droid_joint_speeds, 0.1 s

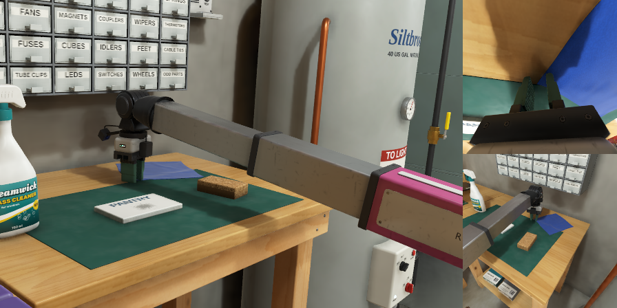R joints -4 98 233 273 0 -98 -17, 974 67 875, 0 0 -100, 35 -94 0, 24. Camera -52 876 1221, 64 -74 -21, -75 -66 6

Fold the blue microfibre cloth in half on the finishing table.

[0.00, 0.00, 0.000, 0.000, 0.00, 0.00, 0.00, 0.74]
